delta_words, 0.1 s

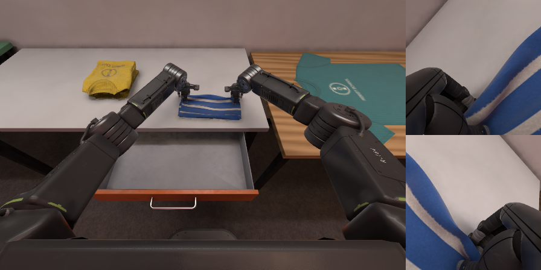R 147 515 565, 1 100 -6, -9 6 99, 10, tips 13 25 104, 18 47 106, 4 48 105, -11 48 102, -23 52 92. L -77 515 576, -1 100 -6, -12 -6 -99, 9, tips 13 -26 105, 18 -47 106, 4 -48 106, -10 -49 102, -23 -46 92. Base. Head 0 54. Camera 1350, 0 82 58, 100 0 0

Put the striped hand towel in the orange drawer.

R right 0 close 10t499505500i500494499m500495500r500495500l500495500 L right 0 close 9t500493500i500508498m500507499r500505500l500504500 B500500500
